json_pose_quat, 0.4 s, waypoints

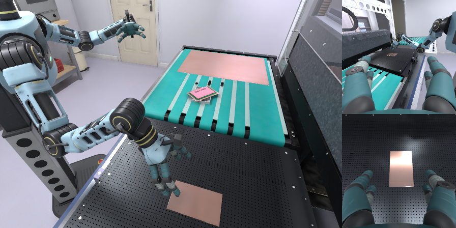R 396 -663 119, 41 -41 -81, -71 -71 0, 107, tips 19 -62 131, 19 61 131, -19 62 131, -19 -61 131. L 508 63 298, -27 -96 -7, -95 28 -11, 112, tips 19 66 131, 19 -66 131, -19 -66 131, -19 66 131. Camera 247 -911 574, 35 69 -64, 89 -45 1
{"right": {"position": [0.396, -0.663, 0.119], "rotation": [0.117, 0.880, -0.364, 0.282], "gripper": 0.107, "thumb": [0.019, -0.062, 0.131], "index": [0.019, 0.061, 0.131], "middle": [-0.019, 0.062, 0.131], "ring": [-0.019, -0.061, 0.131]}, "left": {"position": [0.508, 0.063, 0.298], "rotation": [0.520, 0.406, -0.608, 0.441], "gripper": 0.112, "thumb": [0.019, 0.066, 0.131], "index": [0.019, -0.066, 0.131], "middle": [-0.019, -0.066, 0.131], "ring": [-0.019, 0.066, 0.131]}}

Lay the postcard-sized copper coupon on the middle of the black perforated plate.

{"right": {"position": [0.386, -0.650, 0.127], "rotation": [0.114, 0.882, -0.363, 0.278], "thumb": [0.019, -0.061, 0.131], "index": [0.019, 0.062, 0.131]}, "left": {"position": [0.508, 0.064, 0.298], "rotation": [0.519, 0.406, -0.608, 0.442]}}
